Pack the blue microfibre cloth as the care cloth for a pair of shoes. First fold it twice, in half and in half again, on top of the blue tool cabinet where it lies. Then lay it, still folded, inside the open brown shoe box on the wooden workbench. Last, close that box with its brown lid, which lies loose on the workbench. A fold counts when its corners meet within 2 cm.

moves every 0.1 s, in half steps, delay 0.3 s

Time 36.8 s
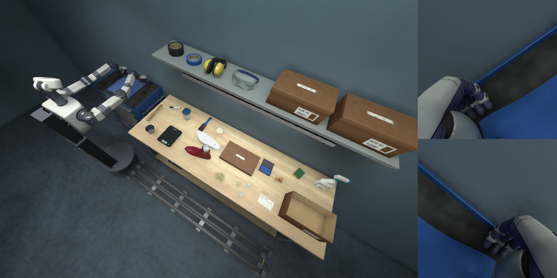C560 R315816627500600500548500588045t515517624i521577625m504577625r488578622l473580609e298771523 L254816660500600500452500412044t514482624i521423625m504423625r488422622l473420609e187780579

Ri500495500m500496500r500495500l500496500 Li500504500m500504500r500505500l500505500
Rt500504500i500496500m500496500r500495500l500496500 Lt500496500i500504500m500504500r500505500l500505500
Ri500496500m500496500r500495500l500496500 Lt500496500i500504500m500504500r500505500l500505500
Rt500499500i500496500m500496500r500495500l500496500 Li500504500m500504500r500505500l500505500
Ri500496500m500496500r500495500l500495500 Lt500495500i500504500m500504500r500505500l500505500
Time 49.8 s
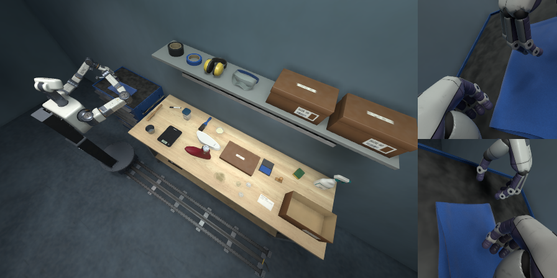C560 R249796589504600496463505593044t515517624i521576625m504576625r487577621l472579609e314764512 L225797623505600499402505482044t515483624i521424625m504424625r488423622l473421609e143792581

R437514534500460500500 L515514514501540499500
R441522533500460500500 L516520507501542499500
R447530530497460500500 L516528504501540499500
R447534527497458500500e430504530 L516536498500542497500
R451534525500462500500 L513536495500538497500
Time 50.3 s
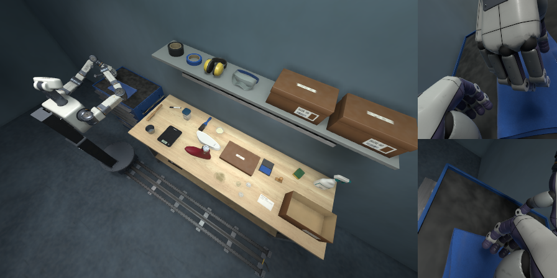C560 R232798598505600496433507574044t515517624i521576625m504576625r487577621l472579609e298766523 L229798628506600498402507517044t515483624i521424625m504424625r488423622l473421609e154787583

R469522518501476499500e458490515 L508522494501524499500
R489510506500490500500e485494505
Re503492500 L501500499501502501500
hold
L501500501500500500500
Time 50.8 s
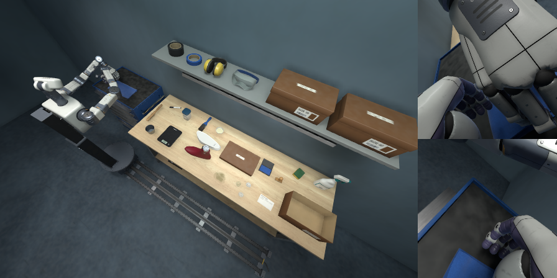C560 R220805605507600496413508549044t515517624i521576625m504576625r487577621l472579609e282768530 L232805627507600496412508547044t515483624i521424625m504424625r488423622l473421609e164785583

hold
hold
R499530499e506502500 L499530499
R499558499e507510498 L499558499
R500564500 L497566500
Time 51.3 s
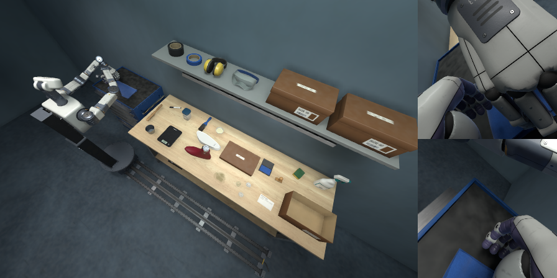C560 R220805605507600496413508548044t515517624i521576625m504576625r487577621l472579609e282767530 L233805627507600496413508548044t515483624i521424625m504424625r488423622l473421609e164784583

R500544503 L500544503
R500522500 L500522500
hold
hold
hold
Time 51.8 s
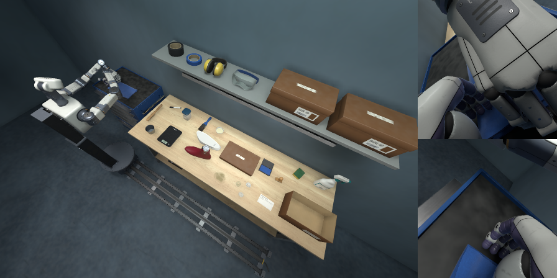C560 R220815605507600496413508548044t515517624i521576625m504576625r487577621l472579609e283769529 L232816627507600496413508548044t515483624i521424625m504423625r488423622l473421609e163790582

hold
hold
R501502501500500497500t500505500i500495500m500495500r500495500l500496500 L500508503499500499500t500495500i500504500m500505500r500505500l500506500
R500502503498500496500 L500508503497500497500
R499502501497500494500t500505500l500496500 L499508501496500496500i500504500r500505500l500506500
R497502503497500494500t500505500i500496500m500495500r500495500l500496500 L499508501494500494500t500495500i500504500m500505500r500505500l500505500
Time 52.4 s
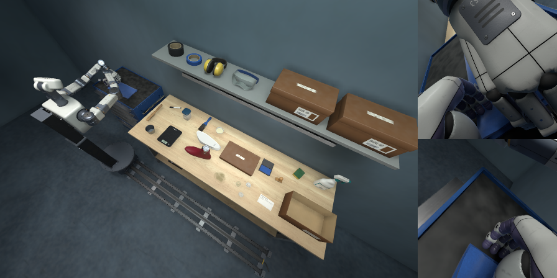C560 R220816605507600496413508548044t515517624i521576625m504576625r487577621l472579609e283770529 L232816627507600497413508548044t515483624i521424625m504424625r488423622l473421609e163791582

R500502503497500494500i500496500l500496500 L499510501496500493500i500504500m500505500r500505500l500505500
R500504503497500494500t500505500i500496500m500495500r500496500l500495500 L501510501496500493500i500504500r500505500l500505500
R501504501497500494500t501505500i500496500m500495500r500496500l500495500 L501510501497500494500t500495500i500504500m500505500r500505500l500505500
R500504503497500494500t500505500i500496500m500495500r500496500l500495500 L503512500496500496500i500504500m500505500r500505500l500505500
R502504504497500494500t500506500i500496500m500495500r500496500l500495500 L503512500494500494500t500494500i500504500m500505500r500505500l500505500
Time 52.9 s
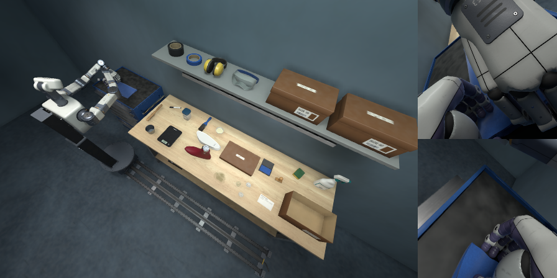C560 R220816605511599494413513548031t514523625i521570625m504569625r487569621l472572609e281769530 L232815627511599494413513548035t515480624i521430625m504430625r488431622l473430609e162791582

R500504503496498493500t500506500i500496500m500495500r500496500l500494500 L503512500496500493500t501494500i500504500m500505500r500505500l500504500
Rt500506500i500496500m500495500r500496500l500494500 L503512500496500493500t501493500i500504500m500505500r500505500l500504500
R501504501497500494500t500506499i500496500m500495500r500495500l500494500 L501514501496500493500t501493500i500504500m500505500r500505500l500504500
Rt500507499i500496500m500495500r500495500l500494500 L503514500t501493500i500505500m500505500r500505500l500504500
Rt500507499i500496500m500495499r500495500l500494500 Lt500493500i500505500m500505500r500505500l500504500
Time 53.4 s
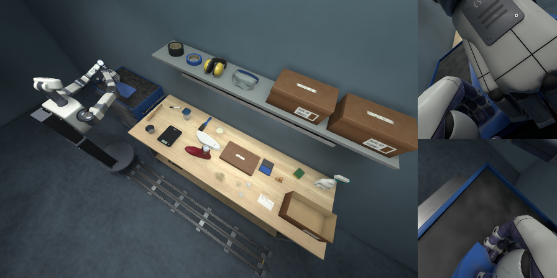C560 R220816605516598492414518548019t515529625i521564625m504562625r487564621l472565609e277767531 L232815627515599492413517547027t514478625i521435625m504437625r488439622l472437609e162792582

R502502504i500496500m500494500r500495500l501494500 Lt500493500i500505500m500506500r500505500l500505500
Rt501506500i500495500m500494500r500495500l501494500 Lt500493500i500505500m500506500r500505500l500505500
Rt501501500i500495500m500494500r500495500l500494500 Lt500493500i500506500m500506500r500505500l500505500
Ri500494500m500492499r500495500 Lt500492499i500506499m500507499r500505500l500505500
Ri500494500m500492498r500495500 Lt500491499i500507499m500507499l500504500
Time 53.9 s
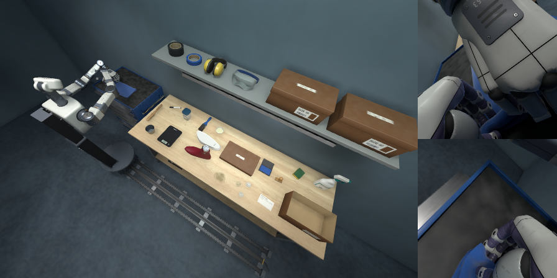C560 R220816604518598490414521547009t514534625i521559625m504557626r487557622l472556610e276767531 L232815627518598491414520547014t515472625i521441625m504443626r488445622l472443609e162792581

R503502503i500493499r500494500 L503510500t500495499i500507499m500503499
R504490501502500504500i500493498 L506498500500500503500i500507499
R507472498503500508500t501512497i499495498 L507480498502500507500t501490498i500504499m501504498
R517450494506500514500t501518495i499494497m500495497 L517454494506500514500t501484496i499506498m501506498
R524436487509500517500t502522494i499492497m500494497e560472483 L524436487510500518500t502479494i499508497m501507497
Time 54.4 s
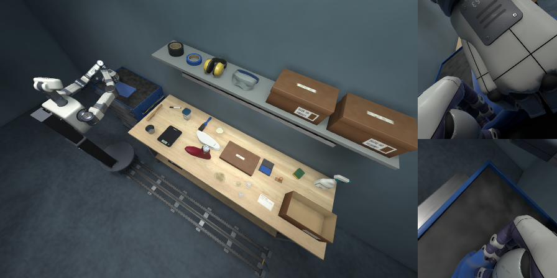C560 R220816605518598491414521547005t515531626i521552626m504551627r487550622l472549610e275767531 L232815627518598491414520547006t515469626i521446626m503449627r488452622l472450609e162793581

R518452487507500513500t502520494 L519450488507500513500t502478493i499511496m501508496
R507478493 L508480494503500506500
Rt502518494i499489496m502492497 L499504501
hold
Rt502519494
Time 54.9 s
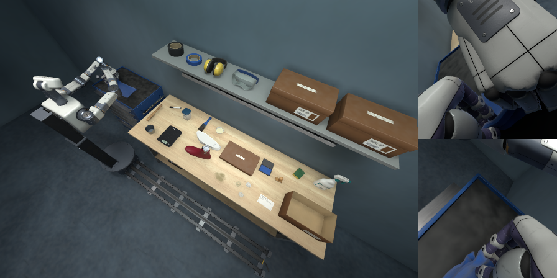C560 R223805603509600496413509548001t515536625i521552626m503550627r487547622l472549610e286762528 L236805625508600496413509548003t515467626i521447626m504449627r488453622l472451609e165785583

hold
Rm500493496
R503500497 L503498497
hold
R501500499
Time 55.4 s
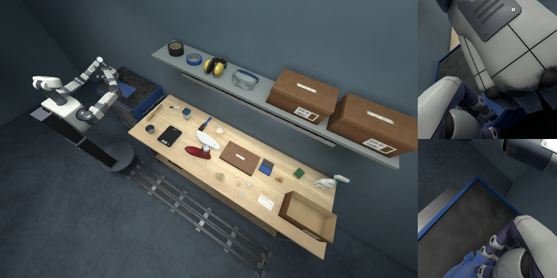C560 R223805603508600496413509548000t515535625i522552626m505550627r487547622l472549610e286763528 L235805626508600496412509547003t515467626i522447626m504449627r488453622l472451609e165785583

hold
hold
hold
R524468487e528476485 L525468488500500503500
R552438472e553460476 L553436473502500504500
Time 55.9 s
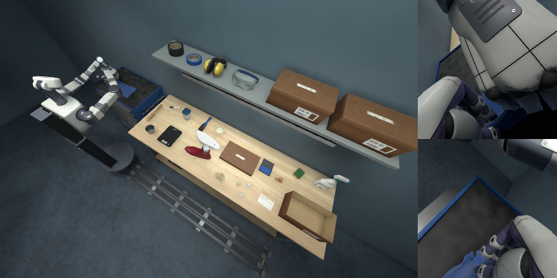C560 R223805603508600496413509548000t515536625i522552626m504550627r487547622l472549610e286763528 L236805625508600496412509548003t515467626i522447626m504449627r488453622l472451609e165785582

R575428458e571464466 L577426460504500507500
R585444451500498503500e577480460 L586444452506500508500
R592474449e584494450 L591474451506498508500
R596494451e583502447 L594494454504498507500
R595520449499498499500e581516441 L594518454503498508500
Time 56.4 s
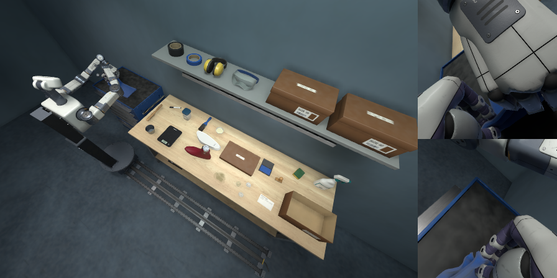C560 R231795599508600496413509548000t515536625i522552626m504550627r487547622l472549610e295757524 L244796621505600497412506548003t515467626i522447626m504449627r488453622l472451609e171779583

R591532451e573524440 L592532452503498508500
R581544455497498500500e561530445 L582542454504498507500
R573544461 L573544461504498504500
R563546466 L563546469504498504500
R553542470 L553544473502500504500
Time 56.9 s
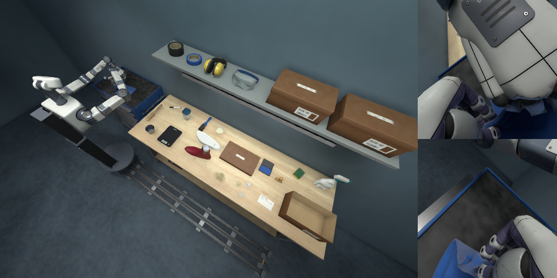C560 R254795586508600497412509547000t515536625i522552626m504550627r487547622l472549610e315759510 L266796609498600500411498546003t515467626i522447626m504449627r488453622l472451609e187777579

R533528482 L533528482
L514510494501500501500
hold
hold
R499500499
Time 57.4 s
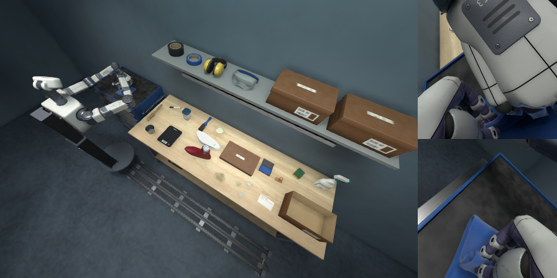C560 R269805578507600496412509546000t515536625i522552626m504550627r487547622l472549610e325766500 L281806601494600502411493546003t515466626i522447626m504449627r488453622l472451609e198779574

hold
hold
hold
R503506497507500513500 L504506498504500507500
R507512496513500527500 L510512496507500515500
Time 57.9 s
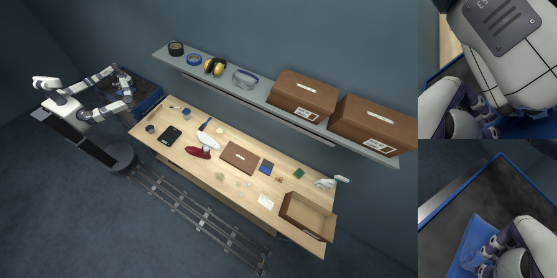C560 R269805578508600496412509546000t515536625i522552626m504550627r487547622l472549610e325766500 L281805601494600503411493545003t515466626i522447626m504449627r488453622l472451609e198778574

R514516491516500535500 L517516491510500521500e535472484
R514516491518500536500 L518516490512500522500e535464484
R513516493518500536500 L515514493512500522500e536458479
R508516494518500533500 L511512494509500520500e539460476
R506510497510500521500 L506508497507500513500
